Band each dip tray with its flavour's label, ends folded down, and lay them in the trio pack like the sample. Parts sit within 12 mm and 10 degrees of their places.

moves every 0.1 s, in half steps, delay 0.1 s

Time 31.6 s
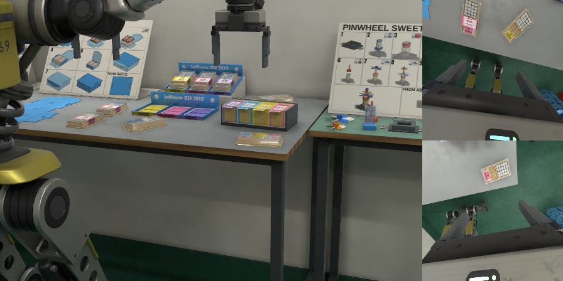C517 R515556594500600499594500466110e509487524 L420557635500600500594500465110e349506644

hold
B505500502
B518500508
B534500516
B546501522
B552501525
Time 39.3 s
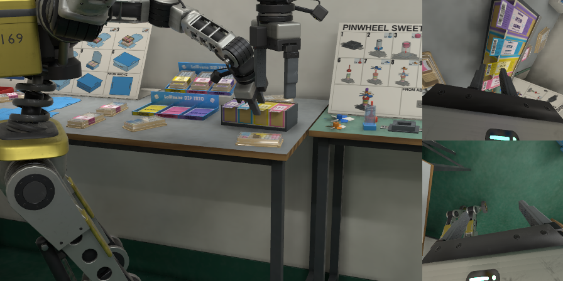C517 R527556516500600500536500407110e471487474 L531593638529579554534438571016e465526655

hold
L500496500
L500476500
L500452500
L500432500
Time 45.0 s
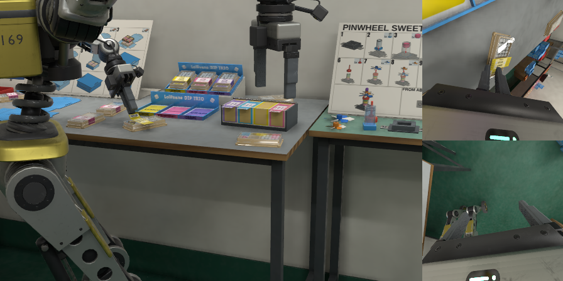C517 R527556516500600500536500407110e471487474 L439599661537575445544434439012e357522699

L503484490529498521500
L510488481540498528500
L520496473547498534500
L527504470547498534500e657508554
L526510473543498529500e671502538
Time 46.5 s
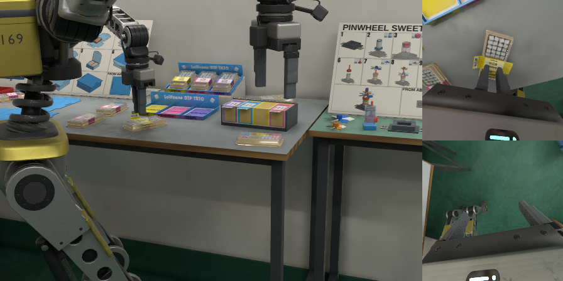C517 R527556516500600500536500407110e471487474 L445599651500600500559500420016e405523708

L501526502
L501528502
L499524503500502500500
L498514501
L500504500
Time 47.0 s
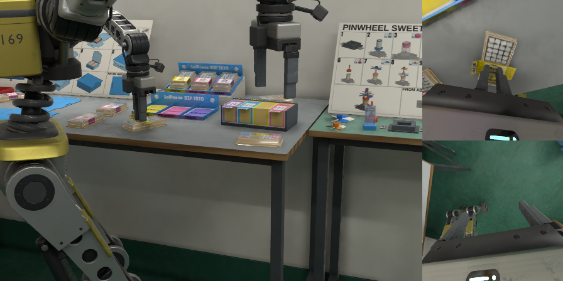C517 R527556516500600500536500407110e471487474 L445604652500600500559500419016e406525707

L500494500
L500486500500500500540
L500488500500500500540
L500494500500500500540
L500498500500500500540
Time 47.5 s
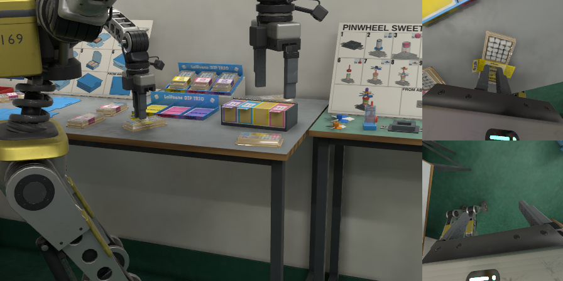C517 R527556516500600500536500407110e471487474 L445603652500600500559500419016e405525708

L500500500500500500540
L500500500500500500518
hold
hold
L500502500
L500510500
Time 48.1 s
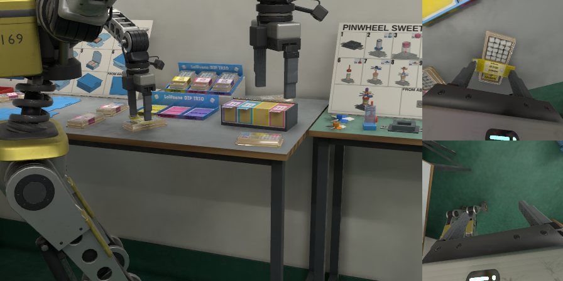C517 R527556516500600500536500407110e471487474 L445602652500600500559500419074e405524708

L500520500
L500522500
L500520500
L500512500
hold
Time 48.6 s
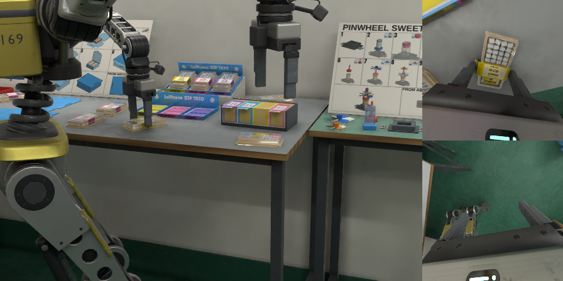C517 R527556516500600500536500407110e471487474 L445607652500600500559500419074e406526707

hold
L500500500500500500491
hold
hold
hold
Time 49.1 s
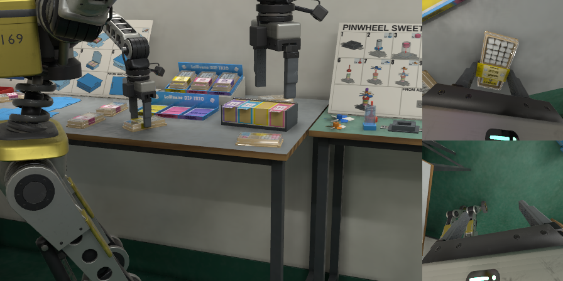C517 R527556516500600500536500407110e471487474 L445607652500600500559500419065e406527707

L503500501500500500505
L517498511
L531498520
L533500524
L527500520
L515498511
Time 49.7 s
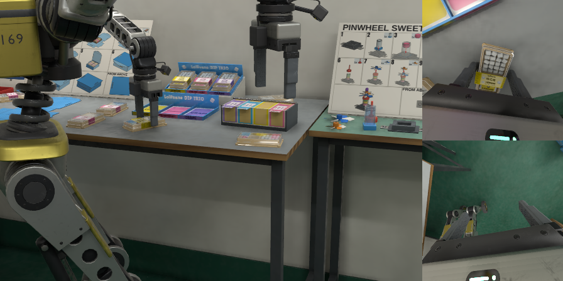C517 R527556516500600500536500407110e471487474 L450607655500600500559500419070e407526707

hold
hold
hold
L500502500500500500483
hold
hold
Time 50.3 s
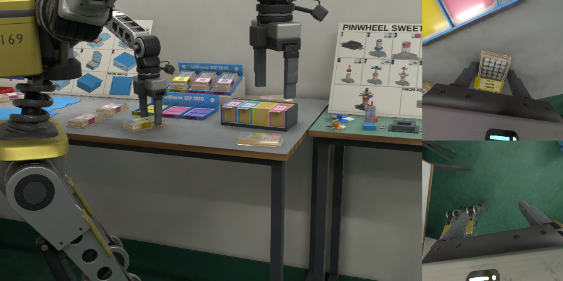C517 R527556516500600500536500407110e471487474 L452607657500600500559500419069e407526707

hold
L498488501
L497466499
L500446504500494500500
L503436514500486500500e477468507
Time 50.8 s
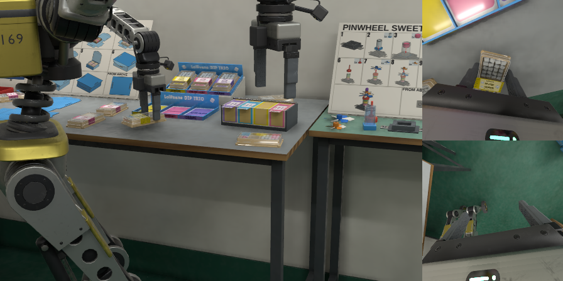C517 R527556516500600500536500407110e471487474 L452604657500600500559500419056e406524707

L504440539500478500500
L501448570500470500500
L498460597500466500500
L499470610501468502500
L499482611501470502500
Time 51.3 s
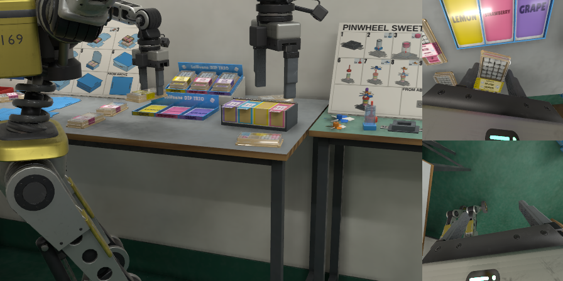C517 R527556516500600500536500407110e471487474 L452588674501600500577499437056e392519708

L499490610500472500500
L496502602502472499500
L493514590502474499500
L495522570502480499500
L496522546500486500500
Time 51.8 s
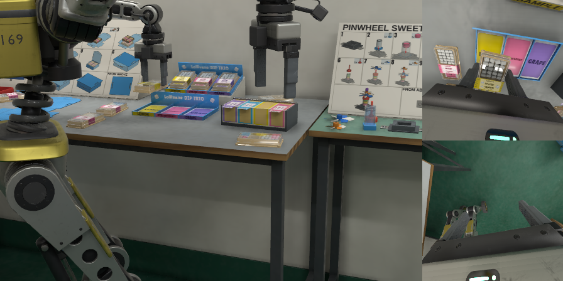C517 R527556516500600500536500407110e471487474 L451588701500600500591500458056e381520707

L498516524501492502500
L499508509
hold
hold
L500516500
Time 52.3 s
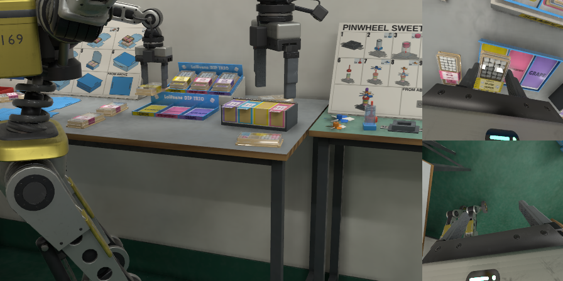C517 R527556516500600500536500407110e471487474 L451591706500600500593500463056e381520707

L501534502
L501540504
L501538504501498497500e511498502
L501536502
L500534500
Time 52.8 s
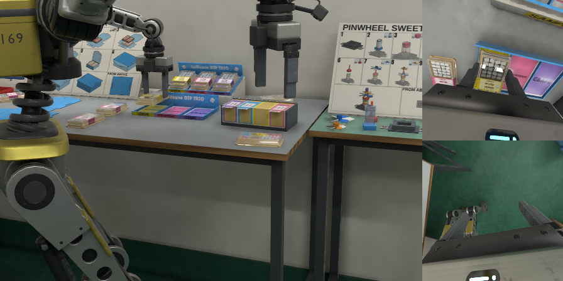C517 R527556516500600500536500407110e471487474 L451600706500600500593500464056e383521708

L501530502
L501522504
L501512502
L502504499
hold
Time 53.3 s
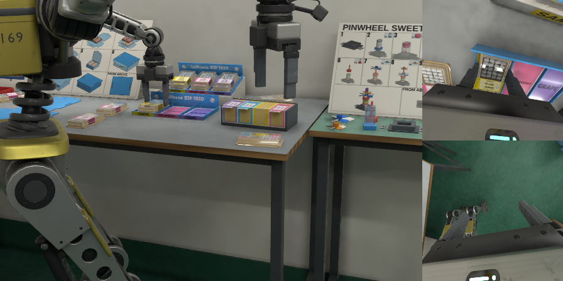C517 R527556516500600500536500407110e471486474 L451606707501600500593500464056e385522708

hold
L500500500500500500514
L500500500500500500510
hold
hold
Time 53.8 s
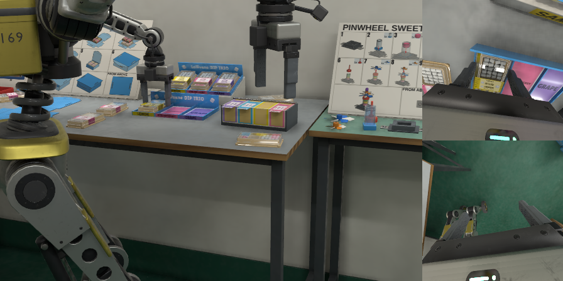C517 R527556516500600500536500407110e471486474 L452606707501600500593500464070e385522708

hold
hold
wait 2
L500496500
L500476500
L501452502
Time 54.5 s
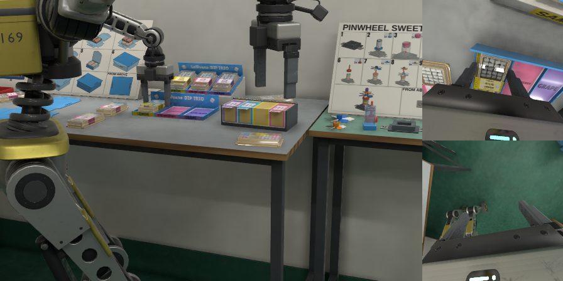C517 R527556516500600500536500407110e471486474 L452606707501600500593500464066e385522708

L503436501
L501426502
L501410497499502503500
L501396491
L501394491
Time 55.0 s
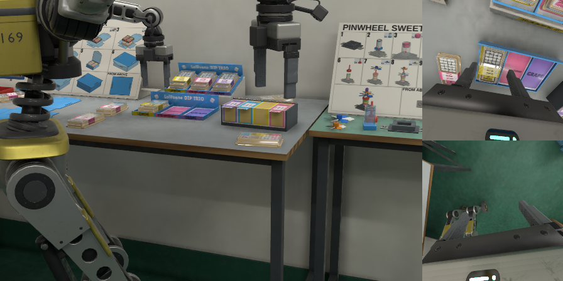C517 R527556516500600500536500407110e471486474 L452587707500600500593500463066e381519707

L502404495500502500500
L502428499
L502454499
L502478499
L500492500
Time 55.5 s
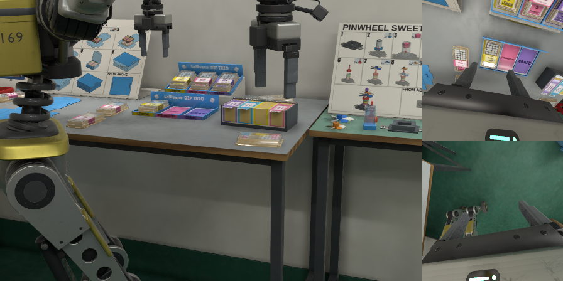C517 R527556516500600500536500407110e471486474 L452565705500600500592500462066e380517707

hold
hold
hold
B500500494
B500500483
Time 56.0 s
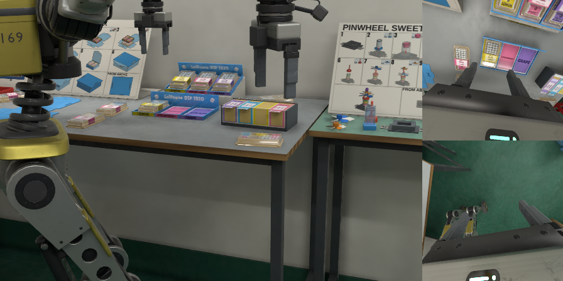C517 R527556516500600500536500407110e471486474 L452564705500600500592500462066e380517707

B500500470
R499500498 L503500497 B500500458
B500500447
R499500498 B500500439
B500500432
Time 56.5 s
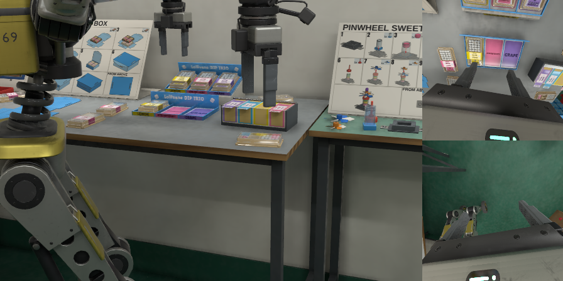C517 R517556498500600500522500402110e457486466 L471564696500600500586500449066e397517709

R499500498 L500500500 B500500427
B500500425
B500500424
L500500500 B500500425
B500500428
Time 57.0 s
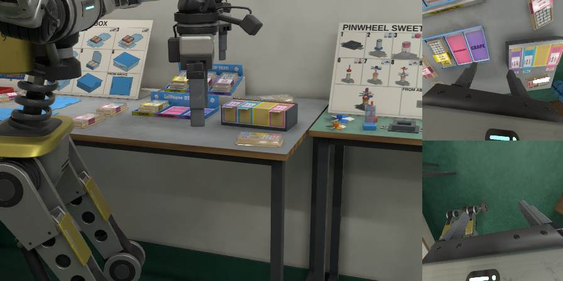C517 R490556469500600500494500400110e425487455 L501564673500600500568500427066e433516705

B500500434
B500500442
B500500452
R501500502 B500500462
B500500473
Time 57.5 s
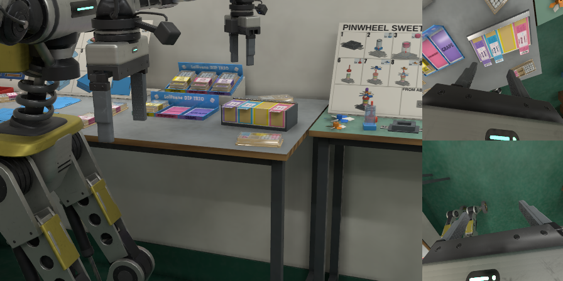C517 R464556453500600500472500404110e395487454 L520564649500600500550500414066e462516695

L499500503 B500500486
R503500501 B504500496
B517500500
B533500500
B544500499
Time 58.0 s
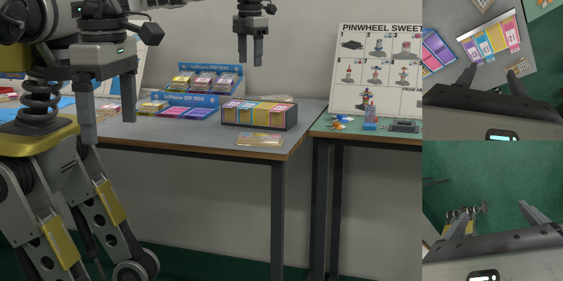C517 R461556450500600500469500405110e392486453 L524564644500600500547500412066e471517691

B545500499
B537500499
B522500500
B506500503
B498500514
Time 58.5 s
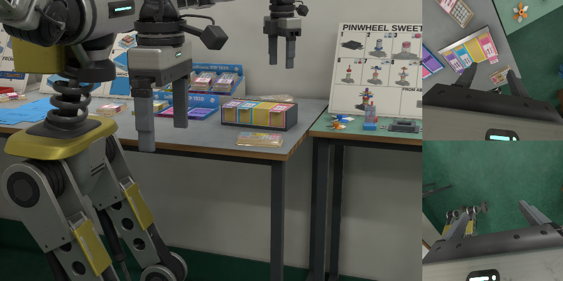C517 R482556443499600500469500405110e411486447 L545565637500600500547500412066e490517684

B497500530
R503500501 L500502504 B499500545
B501500557
R501500502 B501500565
R503500501 B500500570
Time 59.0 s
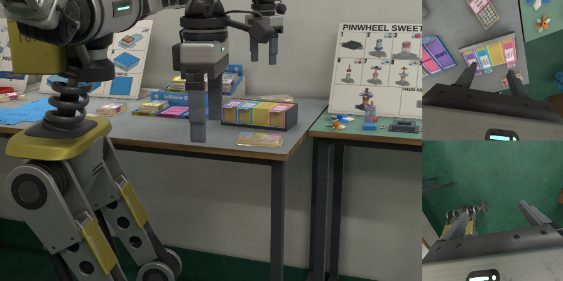C517 R499556454499600500483500401110e426486447 L532564655500600500560500420066e474517692

B500500570
B500500567
B500500561
B500500551
R497500499 B500500538
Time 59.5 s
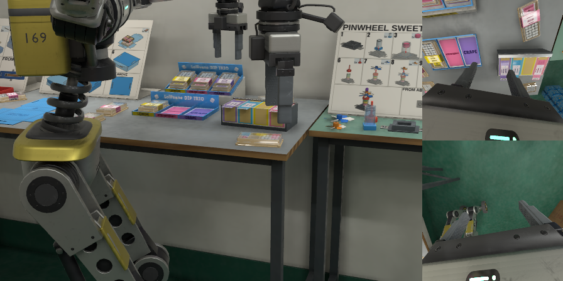C517 R526556476499600500508500400110e458486452 L507564679500600500578500437066e442517701

B500500523
L501498497
R499500498
L502500499
hold
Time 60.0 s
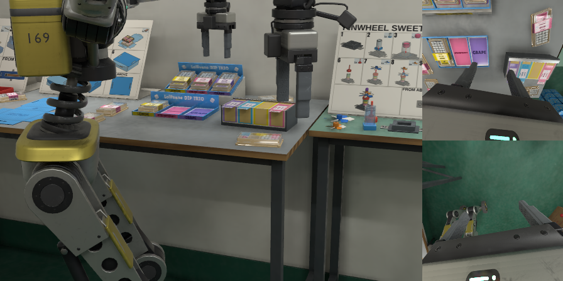C517 R531556482499600500514500401110e467486454 L501564683500600500581500442066e432517702

R500500500
hold
hold
L506508483500512500514
L516518462500524500500
L523526438500534500500
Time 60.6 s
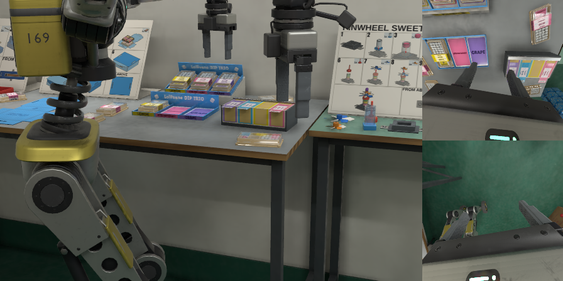C517 R531556482500600500514500401110e466486454 L502566681500600500578500437079e433517702

L530528420500542500500
L535530406500544500500
L538530398500544500500
L538526396500540500500e586496474
L536524397500538500500e588496467
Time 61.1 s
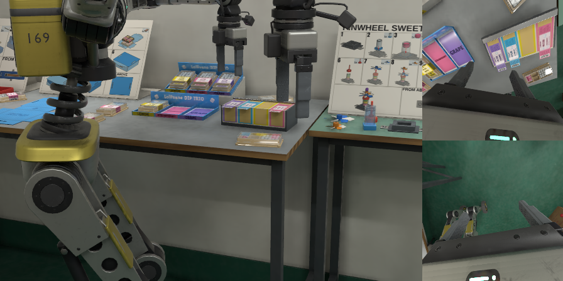C517 R531556482499600500514500401110e466486454 L511573657500600500548501412080e449517699

L536526397499536498500e586500461
L535532395497536499500e585506453
L533534396498536501500
L533532396500536500500
L534534397499538498500
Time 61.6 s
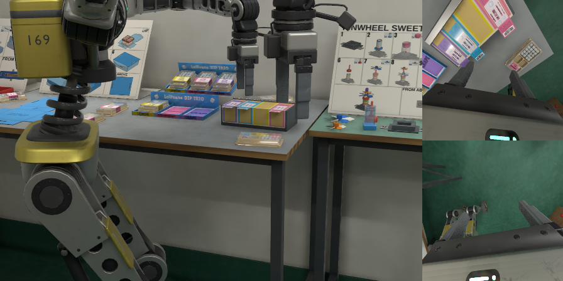C517 R531556482499600500514500401110e466487454 L520582629499600500515500401080e474517687

L533540402499538498500
L527544419500538500500
L520544441498538501500
L511534466497528499500
L503524484499518498500
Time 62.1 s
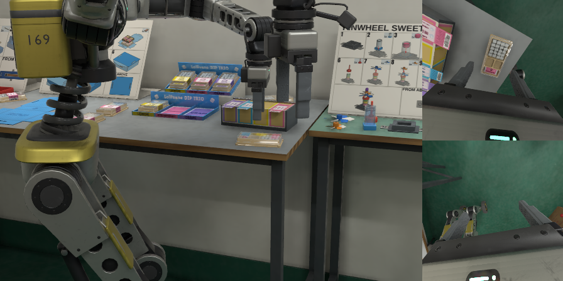C517 R531556482499600500514500401110e466487454 L527593607499600500480500402080e490523669

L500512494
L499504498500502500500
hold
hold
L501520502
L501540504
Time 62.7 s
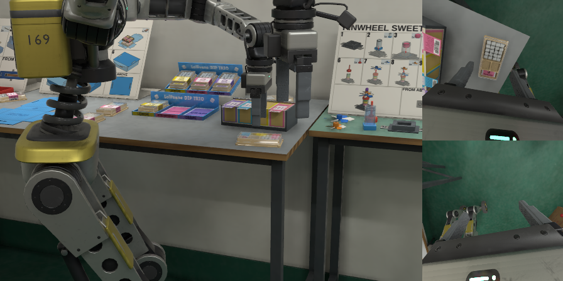C517 R531556482499600500514500401110e466487454 L527595606500600500475500403080e491525667

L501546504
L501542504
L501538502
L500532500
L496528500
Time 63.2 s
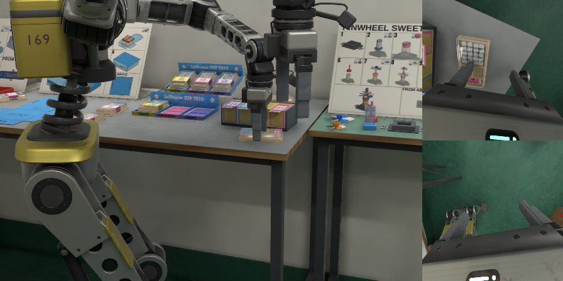C517 R531556482499600500514500401110e466487454 L528604607500600500475500403080e491530666

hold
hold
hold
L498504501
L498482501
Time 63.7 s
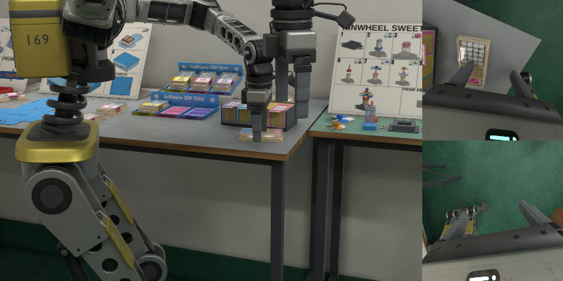C517 R531556482500600500514500401110e466487454 L528605607502600503475503403081e492530665

L500460500
L499448498
L499456498
L499470498
L499484498
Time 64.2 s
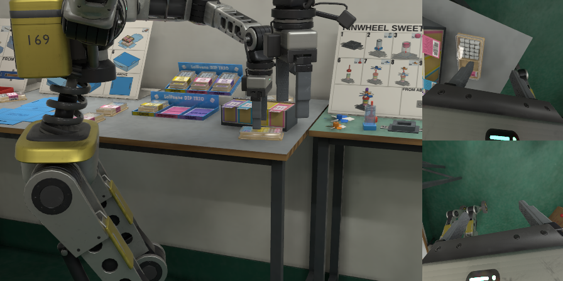C517 R531556482500600500514500401110e466487454 L528596607500600500475500403080e491526667

hold
hold
hold
L496504523500498500496
L490506547500496500500e477492534
